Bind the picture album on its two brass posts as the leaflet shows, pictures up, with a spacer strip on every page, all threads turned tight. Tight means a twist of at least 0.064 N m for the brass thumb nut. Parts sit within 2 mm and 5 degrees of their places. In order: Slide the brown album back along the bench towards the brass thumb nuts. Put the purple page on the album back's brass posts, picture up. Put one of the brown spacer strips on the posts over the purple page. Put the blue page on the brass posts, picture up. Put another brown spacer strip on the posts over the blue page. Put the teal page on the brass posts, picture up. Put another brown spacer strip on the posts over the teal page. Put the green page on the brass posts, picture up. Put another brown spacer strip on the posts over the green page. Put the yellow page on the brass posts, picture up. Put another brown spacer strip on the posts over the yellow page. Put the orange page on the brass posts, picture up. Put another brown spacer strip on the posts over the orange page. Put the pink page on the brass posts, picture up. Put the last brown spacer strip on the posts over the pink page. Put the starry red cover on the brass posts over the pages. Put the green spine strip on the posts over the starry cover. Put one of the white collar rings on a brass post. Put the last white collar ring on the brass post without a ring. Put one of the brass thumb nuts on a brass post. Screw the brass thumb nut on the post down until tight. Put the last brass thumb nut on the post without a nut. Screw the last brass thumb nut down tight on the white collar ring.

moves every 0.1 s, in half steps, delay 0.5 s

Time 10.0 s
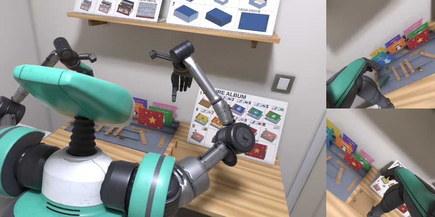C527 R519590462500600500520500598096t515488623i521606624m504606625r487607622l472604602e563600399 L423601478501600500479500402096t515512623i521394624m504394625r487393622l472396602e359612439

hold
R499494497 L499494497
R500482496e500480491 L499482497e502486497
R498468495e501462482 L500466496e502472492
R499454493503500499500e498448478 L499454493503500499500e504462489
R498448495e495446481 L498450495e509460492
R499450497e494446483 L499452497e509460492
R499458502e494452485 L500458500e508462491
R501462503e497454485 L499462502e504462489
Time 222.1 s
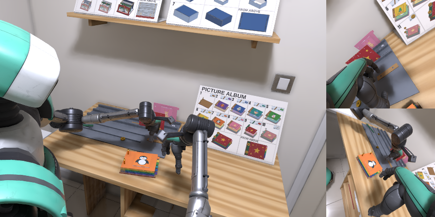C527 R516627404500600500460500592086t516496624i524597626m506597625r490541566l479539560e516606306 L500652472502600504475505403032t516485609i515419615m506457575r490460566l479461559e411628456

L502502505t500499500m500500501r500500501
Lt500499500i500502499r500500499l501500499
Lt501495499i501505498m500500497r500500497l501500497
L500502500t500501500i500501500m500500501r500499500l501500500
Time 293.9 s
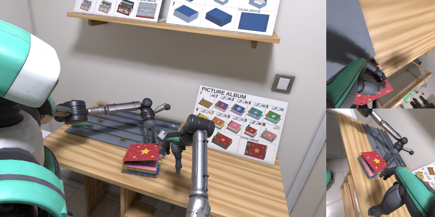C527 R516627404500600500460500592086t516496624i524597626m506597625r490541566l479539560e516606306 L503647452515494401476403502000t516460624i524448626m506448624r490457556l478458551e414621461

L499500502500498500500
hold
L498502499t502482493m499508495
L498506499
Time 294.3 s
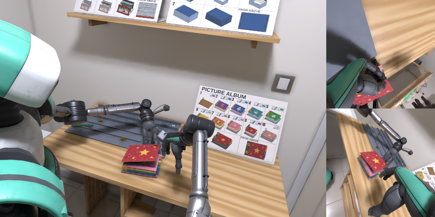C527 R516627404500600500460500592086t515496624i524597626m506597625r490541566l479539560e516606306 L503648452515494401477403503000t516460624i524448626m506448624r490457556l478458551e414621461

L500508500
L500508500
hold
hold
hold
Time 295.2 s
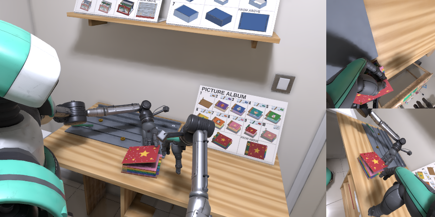C527 R516627404500600500460500592086t516496624i524597626m506597625r490541566l479539560e516606306 L503650452516494401477403502000t516460624i524448626m506448624r490457556l478458551e414621461

L501498498509498500500
L499500497506500501500t502487495i498507497m499507496
Lt501495499i499502499m500502499
Lt500501500i500499500m500499500
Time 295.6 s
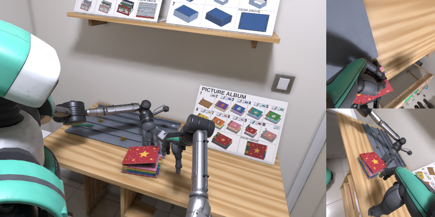C527 R516627404500600500460500592086t516496624i524597626m506597625r490541566l479539560e516606306 L502650452515496401477403500000t516460624i524448626m506448624r490457556l478458551e413621461

Lt500501500i500499500m500499500
Lt500502500i500498500m500498500
Lt500502500i500498500m500498500
Lt500505500i500494500m500495500r500501501l500501501
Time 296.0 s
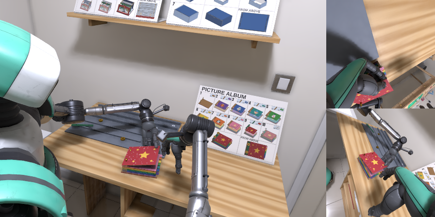C527 R516627404500600500460500592086t515496624i524597626m506597625r490541566l479539560e516606306 L503651451516502401478403494000t515460624i524448626m506448624r490457556l478458551e412621461

Lt500503500r500502504
Lr500501503l500501504
Lm500499501r500501506
Li499500500r500501505l501501506
Lr500501505l501501504
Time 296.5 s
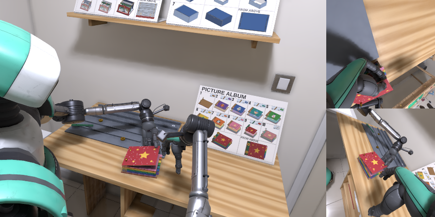C527 R516627404500600500460500592086t516496624i524597626m506597625r490541566l479539560e516606306 L503651451516502401478403494003t515463625i524445626m506445624r490457556l478458551e412621461

L500500500503500502500r500500502l501501504
L500500500509498505500r500500502
L501500498517496507500
L501500498525496512500
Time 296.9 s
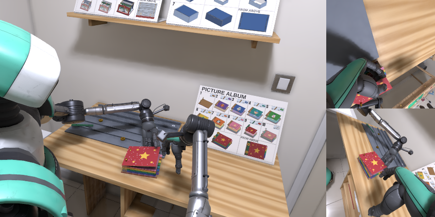C527 R516627404500600500460500592086t516496624i524597626m506597625r490541566l479539560e516606306 L503651451516502401478403494010t515466625i524440626m506441625r490459561l478460554e412621461

L501500498530496517500
L502500501530494517500
L502496508524496514500
L504488521519498511500i500501500
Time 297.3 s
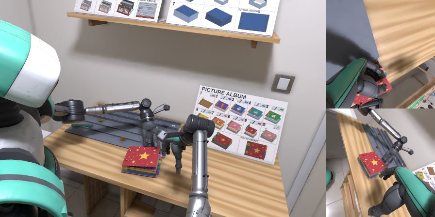C527 R516627404500600500460500592086t515496624i524597626m506597625r490541566l479539560e516606306 L503651451517505402479403491010t515466625i523440626m506441625r490460565l479461559e411620462

L493478533517500507500t500505500i500495500m500495500e504472514
L477468540520500505500t500507500i500493500m500493500
L449470545533502507500
L420484544546506512500m500497500
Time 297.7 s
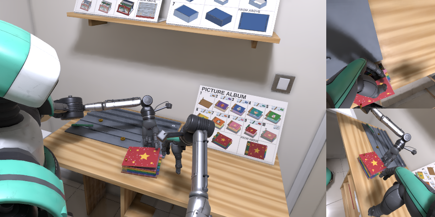C527 R516627404500600500460500592086t516496624i524597626m506597625r490541566l479539560e516606306 L503652451518526405490405471010t515466625i523440626m506441626r490460566l479461560e410617464

L400498547557506514500
L394504546563506515500
L392506545564508518500
L392508545562508517500
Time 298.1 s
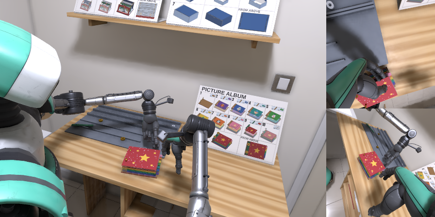C527 R516627404500600500460500592086t515496624i524597626m506597625r490541566l479539560e516606306 L501649458517541410496409458018t515470625i523436626m506436625r490460566l479461560e410612467

L392510545560506516500
L391510546556504515500
L391512546541500512500
L390514548525496509500
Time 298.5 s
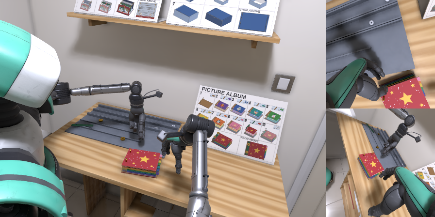C527 R516627404500600500460500592086t515496624i524597626m506597625r490541566l479539560e516606306 L482649468509574434501433426024t515473625i523434626m506433626r490460566l479461560e393603471

L388514552512492507500
L389514554504488505500
L387512553501486503500e454430460
L388514552501486503500
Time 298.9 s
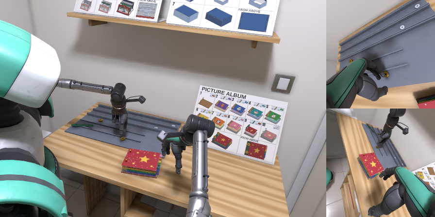C527 R516627404500600500460500592086t516496624i524597626m506597625r490541566l479539560e516606306 L458652480497596472503472404024t515473625i523434626m506433626r490460566l479461560e375590470

L391512551502486501500
L392514549501488503500
L412510542501490503500
L438508529501492503500
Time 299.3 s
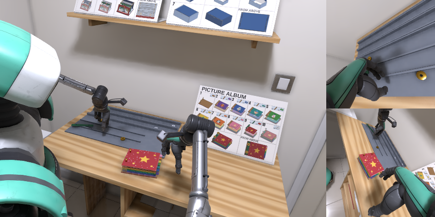C527 R516627404500600500460500592086t515496624i524597626m506597625r490541566l479539560e516606306 L434655491494598484510484402024t515473625i523434626m506433626r490460566l479461560e361571463

L466504515
L485500506502498501500
hold
hold
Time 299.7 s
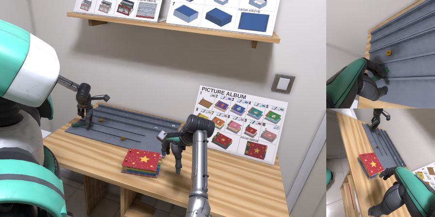C527 R516627404500600500460500592086t516496624i524597626m506597625r490541566l479539560e516606306 L411659502494598483519485403024t515473625i523434626m506433626r490460566l479461560e354560455

L502500501
L502508501
L499516502
L498522503
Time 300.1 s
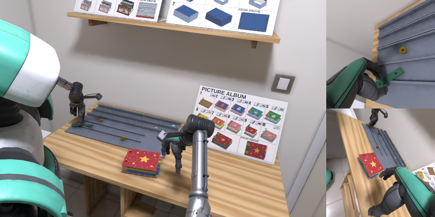C527 R516627404500600500460500592086t516496624i524597626m506597625r490541566l479539560e516606306 L402660506494598484523485404024t515473625i523434626m506433626r490460566l479461560e353557453

L498524503
L498518503502500501500
L500512500t500495500i500502500m500503500
Lt500494500m500505500
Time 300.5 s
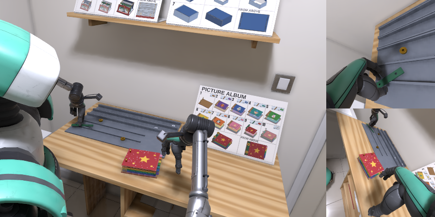C527 R516627404500600500460500592086t515496624i524597626m506597625r490541566l479539560e516606306 L402661506494599484523486404024t515473625i523434626m506433626r490460566l479461560e353557454

Lm500505500
Lt500495498i500502499m500502499
Lt501489496i500505498m500504497r500500497l500499498
Lt501484495i499508498m500506497l501500497
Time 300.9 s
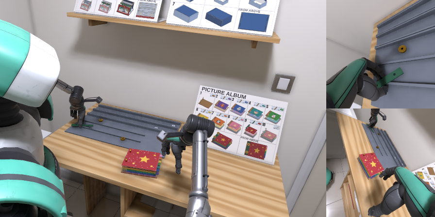C527 R516627404500600500460500592086t516496624i524597626m506597625r490541566l479539560e516606306 L402665507493599485524487404023t515473625i523435625m506433625r490460566l479461560e354560456

Lt501484495i499508498m500507497r500500497l501500497
Li499508498r500500497l501500497
Li499509498m499508497r500500497
Lr500500497l500500498
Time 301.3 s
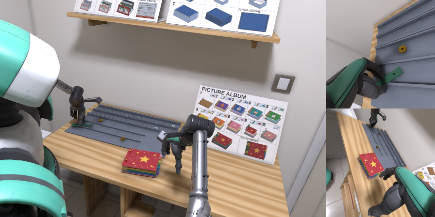C527 R516627404500600500460500592086t515496624i524597626m506597625r490541566l479539560e516606306 L402665508493599485524487404017t515468624i523436625m506437625r490460566l479461560e354560456

Li499508498r500500497l500500498
L500500496
L500494496m500507497r500499498l500499498
L501484498
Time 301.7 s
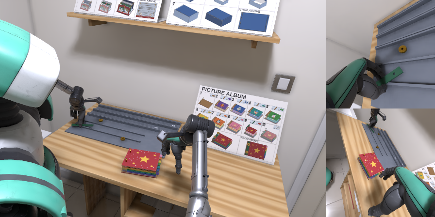C527 R516627404500600500460500592086t515496624i524597626m506597625r490541566l479539560e516606306 L402665508493599485524487404015t516467624i523437625m507437625r490460562l479461556e354560456

L500474500
L500472500r500499498l500499499
L500476500
L500486500
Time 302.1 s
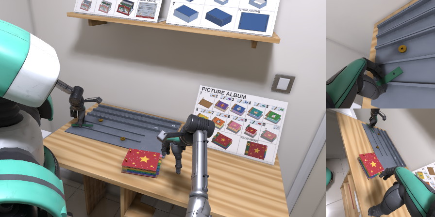C527 R516627404500600500460500592086t515496624i524597626m506597625r490541566l479539560e516606306 L402665507493599485524487404015t515467624i523437625m506437625r490460559l479461553e354560456

Lr499498499l500499499
hold
hold
L512492491498508499500
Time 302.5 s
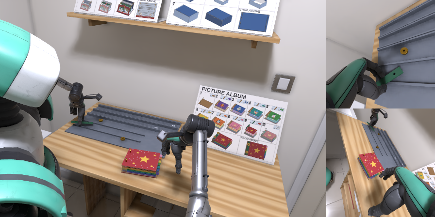C527 R516627404500600500460500592086t516496624i524597626m506597625r490541566l479539560e516606306 L402660507493599485524487404015t515467624i523437625m506437625r490459557l478459552e353557454

L525482480499518497500
L546472464500532496500
L565466450501544494500
L578468439502554492500
L584474433500558491500
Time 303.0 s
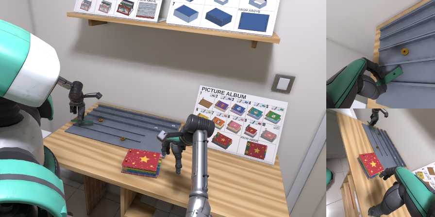C527 R516627404500600500460500592086t515496624i524597626m506597625r490541566l479539560e516606306 L402659507493599485523486404015t515467624i523437625m506437625r490457556l478458551e353557453

L588482430500562491500
L591488429500564491500
L592492430500564491500e506520515
L591492429499564490500e511524520
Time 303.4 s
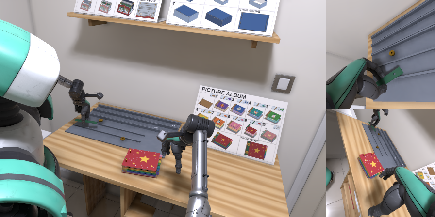C527 R516627404500600500460500592086t516496624i524597626m506597625r490541566l479539560e516606306 L411653500493599486501486401015t515467624i523437625m506437625r490457556l478458551e352554450

L592492428499564490500e515526527
L591490429500562491500
L592490428500562491500
L592492428500564491500
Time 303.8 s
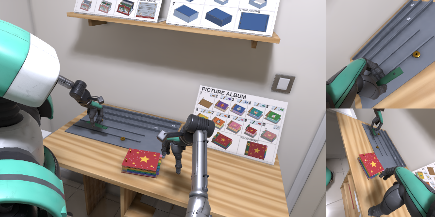C527 R516627404500600500460500592086t516496624i524597626m506597625r490541566l479539560e516606306 L430649485494599491457489411015t515467624i523437625m506437625r490457556l478458551e351553450

L591496429499564490500
L590502431499562490500
L584512433500558491500
L576520439500554491500
